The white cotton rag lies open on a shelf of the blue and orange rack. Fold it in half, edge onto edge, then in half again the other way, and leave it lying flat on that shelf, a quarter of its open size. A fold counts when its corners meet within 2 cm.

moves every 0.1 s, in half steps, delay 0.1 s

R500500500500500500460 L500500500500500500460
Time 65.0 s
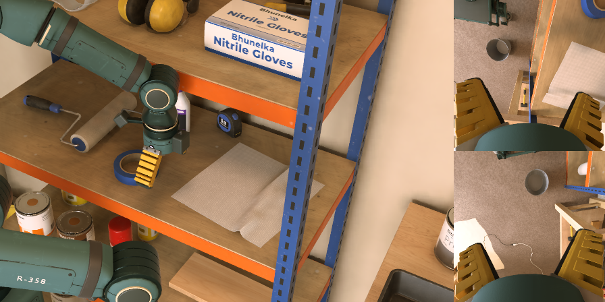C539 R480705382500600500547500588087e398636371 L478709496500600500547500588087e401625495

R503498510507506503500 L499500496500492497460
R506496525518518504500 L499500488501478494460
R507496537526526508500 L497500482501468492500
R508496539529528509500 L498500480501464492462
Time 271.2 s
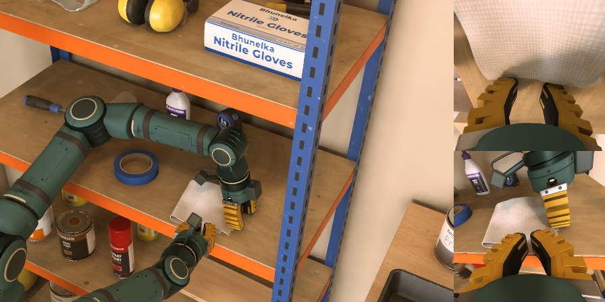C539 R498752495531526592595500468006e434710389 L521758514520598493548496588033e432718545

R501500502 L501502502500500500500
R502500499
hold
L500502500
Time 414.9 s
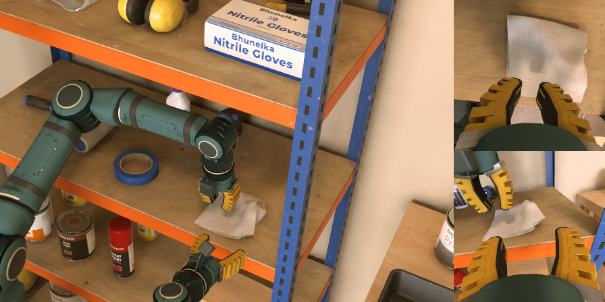C539 R510753482547514587588500452062e439736370 L512745515506599512588501452016e432705538

L582494517e569522469
L577508518
L562522514
L540532508
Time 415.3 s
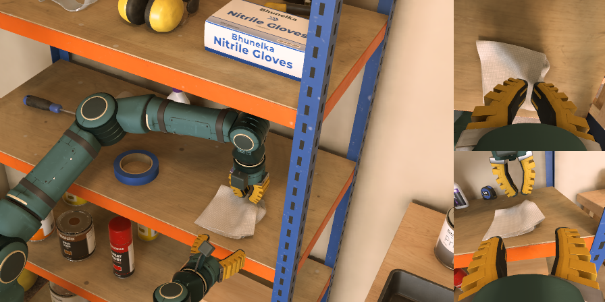C539 R510753482547514587588500452062e439736370 L526744518505599512588501452008e443709533

L521538505
L507542503
L500540500
L498538501
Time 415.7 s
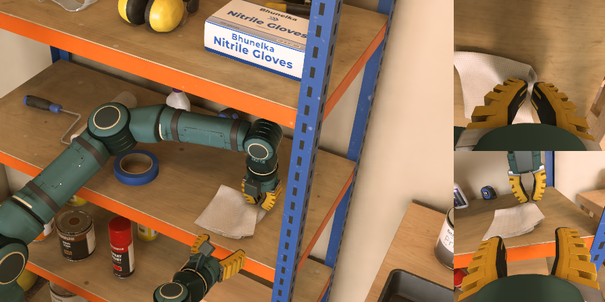C539 R510753482547514587588500452062e439736370 L532751519506599512588501452008e448713532

L498530501e500518510
L500522500
L500514500
L500514500
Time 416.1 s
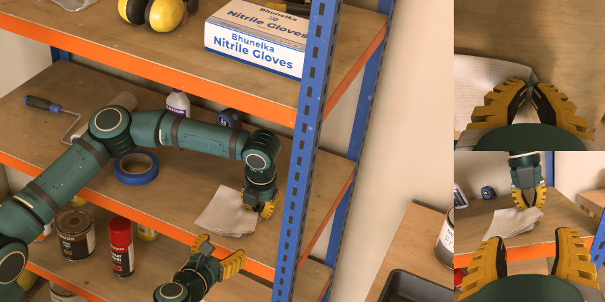C539 R510753482547514587588500452062e439736370 L532757519506599512588501452008e447716534

L502510499
hold
L503504498
L504502499
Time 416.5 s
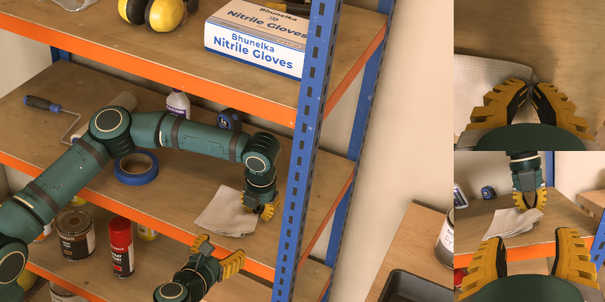C539 R510753482547514587588500452062e439736370 L532758519506599512588501452007e448717534

L503492500
L502480499
L500470500
L500464500
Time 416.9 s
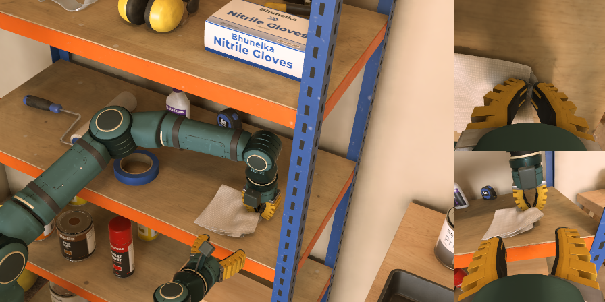C539 R510753482547514587588500452062e439736370 L532756518506599512588501452008e448715533

L495458504
L490450507e493484497
L485448511
L487450512
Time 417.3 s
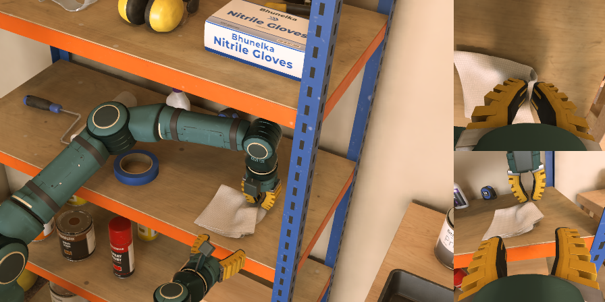C539 R510753482547514587588500452062e439736370 L531748519506599512588501452008e447712532

L491466509
hold
hold
hold
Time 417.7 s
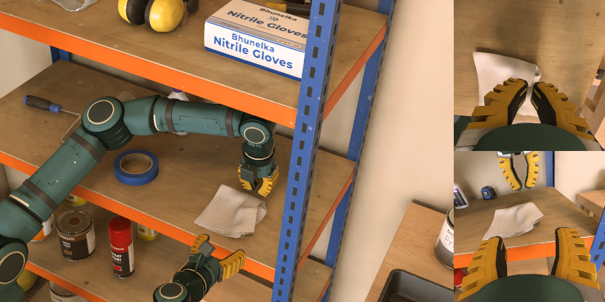C539 R510753482547514587588500452062e439736370 L529741521506599512588500452008e445709532

R524488505497500502460 L507516510
R547474513494500505460 L513530518
R556468523491500504460 L516540523
R551474530492502503500 L513540518
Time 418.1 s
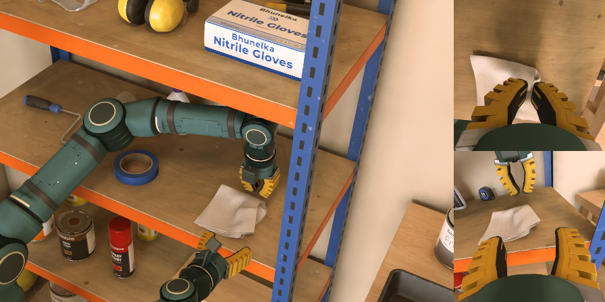C539 R514751483547516587588500452062e440732375 L531744523506599512588501452008e446711532

R542484541494502502500 L506536508500500497500
R536496553498502501460 L501534502
R532504558500500500481 L500532500e498518511
R528512549 L499530498
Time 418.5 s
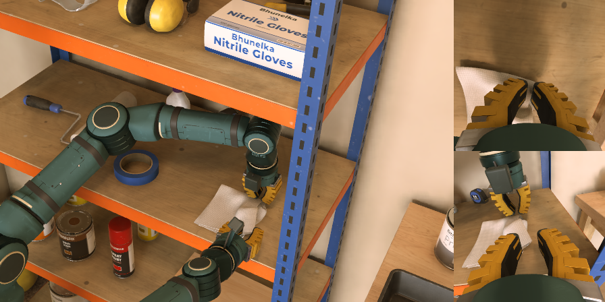C539 R524747491547521586588500452024e440728391 L532752525507599512588500452008e447714533

R517518530 L500524497
R505528514 L500518500
R503532500500502500500 L500514500
R502534499 L500514500
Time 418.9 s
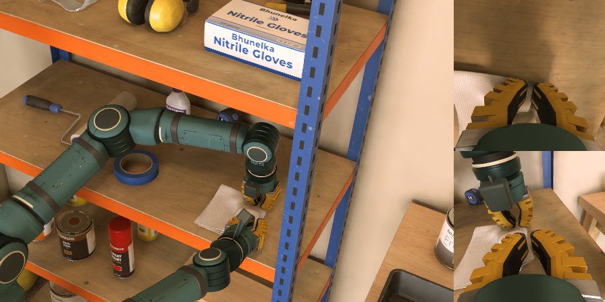C539 R527751498547521586588500452006e440734402 L532757525507599512588500452008e447717535

R500528500
R500522500
R500518500
R500512500
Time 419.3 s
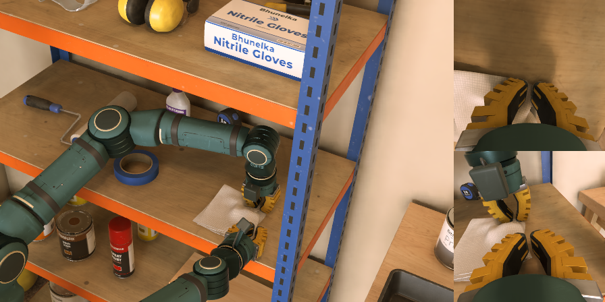C539 R528756498547521586588500452006e440737402 L532758525507599512588500452008e447717535

R498508497
R497504492
R495504489
R495504489
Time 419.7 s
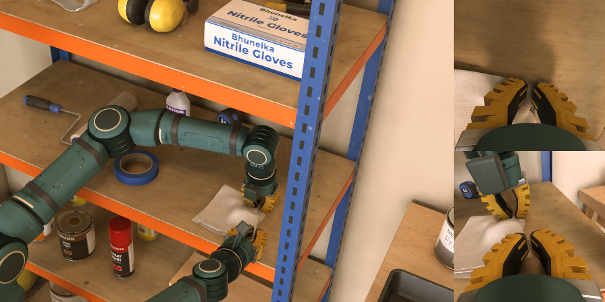C539 R527757498547520586588500452006e441738401 L532758525507599512588500452008e447717535

R493504487
R495504489
R496504491
hold
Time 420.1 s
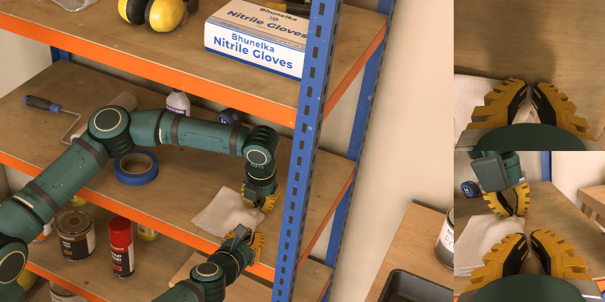C539 R526757495547520586588500452006e441737396 L532758525507599512588500452008e446717535

hold
hold
R502490499 L501488502
R502476499 L501476502
R502466499 L501468502
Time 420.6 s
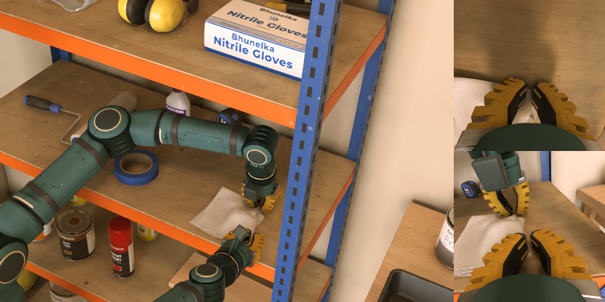C539 R526756495547521586588500452006e441735396 L533757525507599512588500452008e447716535

R502466499499498498524 L500468500
R501470494 L501468502
R498472487498500501500 L500468500e503492493
R500508503500500500500 L499508498e500504503
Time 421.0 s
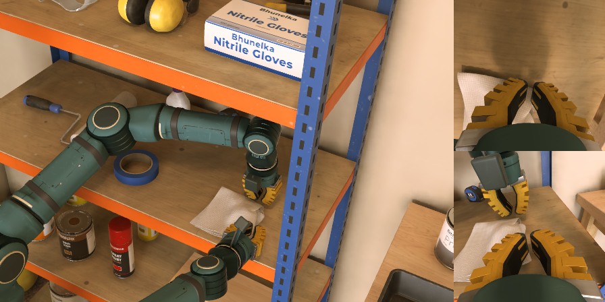C539 R526750494546521586588499453006e440730396 L533750525507599512588500452008e447713533

hold
hold
L500500500
R498498497
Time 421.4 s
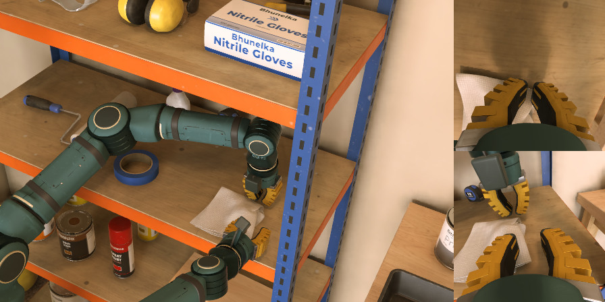C539 R526752495546521586588499453032e440732397 L533752525507599512588500452008e447714534

R497496492 L500492500
R484482467 L492466496
R468468442501502502500 L485440489
R458476432 L479436485
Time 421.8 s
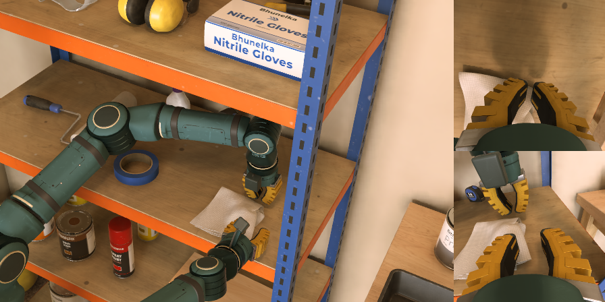C539 R525750493546521586588499453032e440731393 L532750525507599512588500452008e446713533

R456494446500500500528 L483456487
R450508472500498500500 L491482494
R436508494502498499500
R423512516504496499500
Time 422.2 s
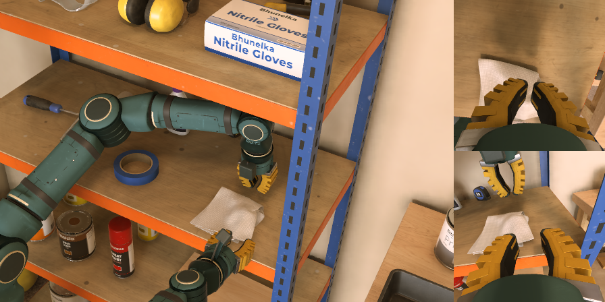C539 R516747482547520586588500452032e438725376 L529740522507599512588500452008e444707532

R419514532506496498500
R416516541
R412516542503496498500
R413512541505496496500
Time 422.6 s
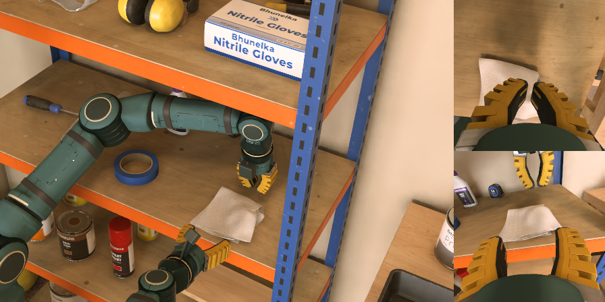C539 R497750488546517587589500454062e438729370 L529740522507599512588500452008e444707532

R426514534505498496500e505524504
R456508522
hold
hold
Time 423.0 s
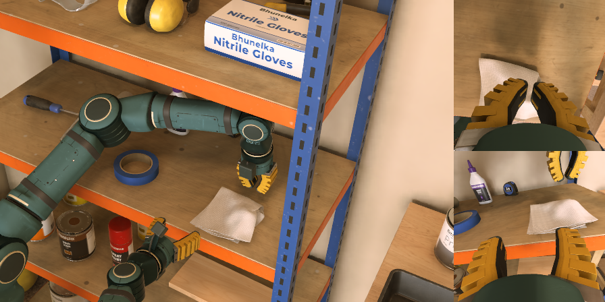C539 R485752494545514588589499455062e439732371 L529740522507599512588500452008e444707532

hold
R520502508501502502462
R539502513502506503500
R550502518502510503500
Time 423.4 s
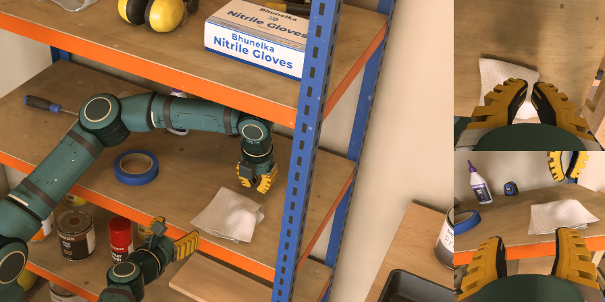C539 R487753495546514588589500454062e440733373 L529740522507599512588500452008e444707532

R549500516501510502500
R545502517501510502500
R541504519501508502500
R532506524
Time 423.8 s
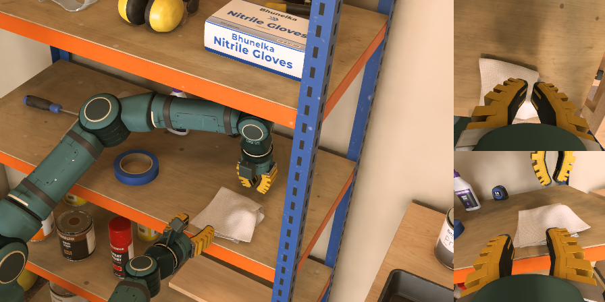C539 R497753498551514585585502448027e441734380 L529740522507599512588500452008e444707532

R521506522
R512510516
R506512508500502500500
R502516503
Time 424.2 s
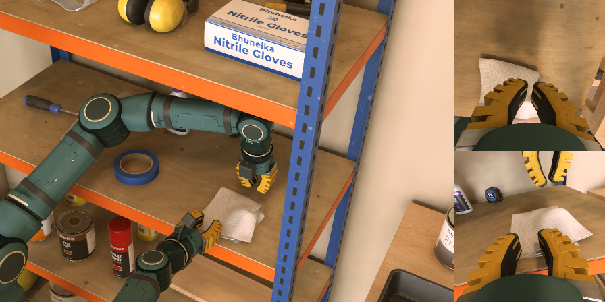C539 R501755502552514584585503447026e441736385 L529740522507599512588500452008e444707532

R500516503
hold
hold
R499500498500500500497
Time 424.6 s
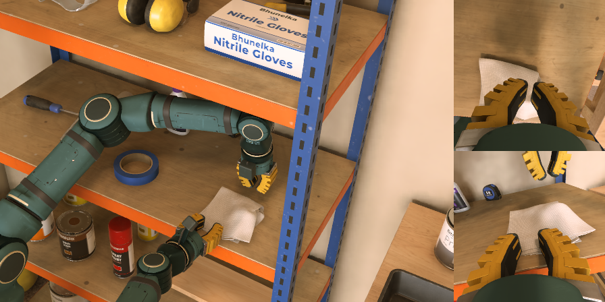C539 R501757503553514584585503447026e442738385 L529740522507599512588500452008e444707532

hold
hold
hold
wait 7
R499496498500504500500
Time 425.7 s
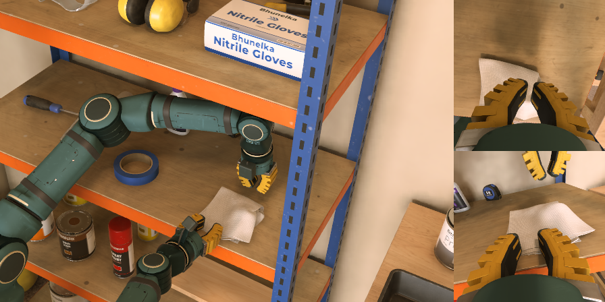C539 R501757502553514584585503447026e442738385 L529740522507599512588500452008e444707532

R499494498500510500500
R498496501500516500500
R498502501497518500500
R497506502497512500500
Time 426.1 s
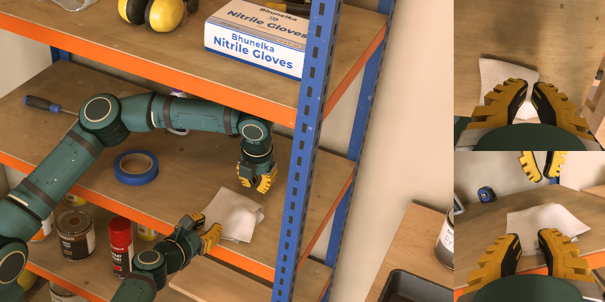C539 R501756502559514580580503440026e441737385 L529740522507599512588500452008e444707532

R502498499502496499500
R502498499503492500500
R503498498
hold
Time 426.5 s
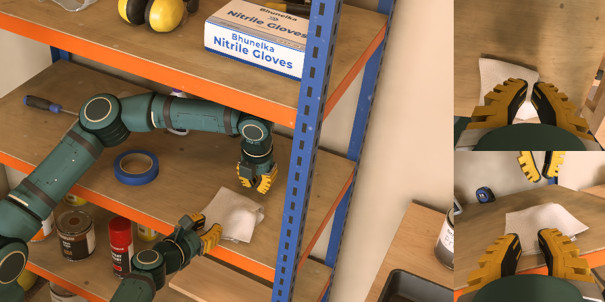C539 R501757502559514580580503440026e441737386 L529740522507599512588500452008e444707532

hold
R500504500500504500500
R500508500498508501500
R498510504498508501500
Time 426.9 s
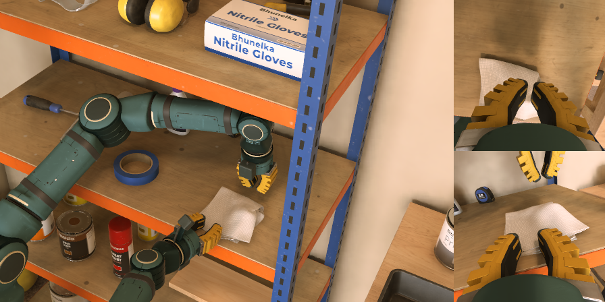C539 R501757502560514579579503439026e441737386 L529740522507599512588500452008e444707532

R501508502
hold
hold
hold
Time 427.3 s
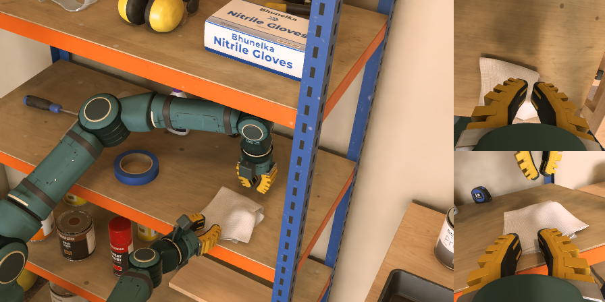C539 R501758503562514577577503437025e442737387 L529740522507599512588500452008e444707532

hold
R500506500
R500506500500500500503
R498504501
R498506504500500500507
R496506505
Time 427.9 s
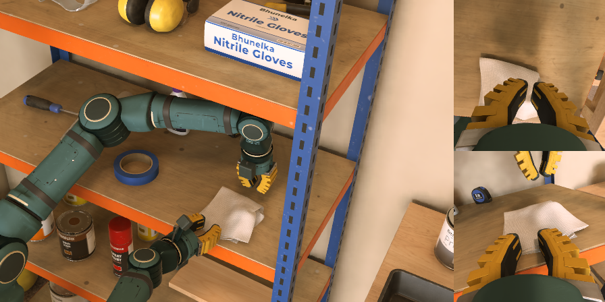C539 R501757503562514577577503437029e442738387 L529740522507599512588500452008e444707532

R496504505497500500503
R496504505
R496504505
hold
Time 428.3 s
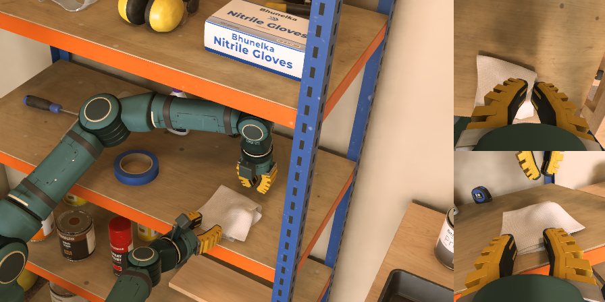C539 R500758503563514577577503436039e442737387 L529740522507599512588500452008e444707532

R498506504500498500500
hold
hold
hold
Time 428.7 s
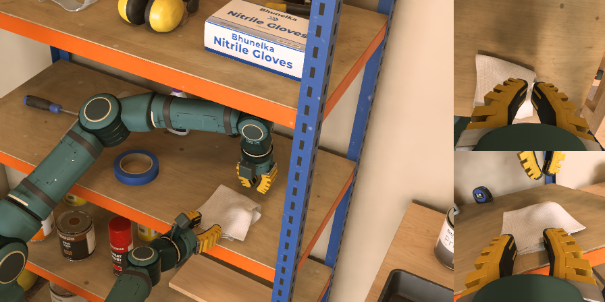C539 R500758504562514577578503437039e442738388 L529740522507599512588500452008e444707532

R500504500501500502500
hold
hold
hold
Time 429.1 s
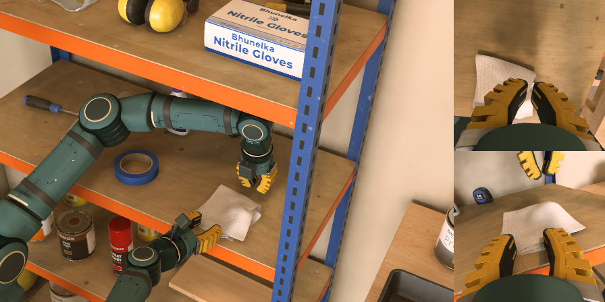C539 R500758504562513577577504437039e442738387 L529740522507599512588500452008e444707532

hold
R498506501500500503505
hold
R498506504
R498506504
R498506504
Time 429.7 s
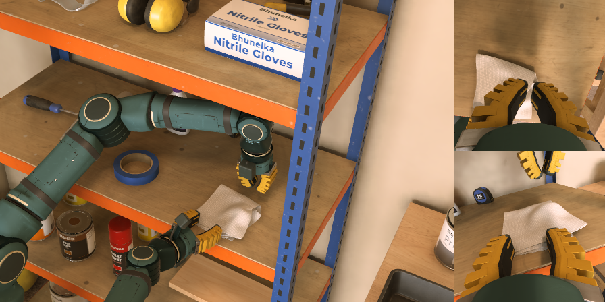C539 R500758504562514577577504437045e442738388 L529740522507599512588500452008e444707532

R496506505
R496506505
hold
R498506504500500500505
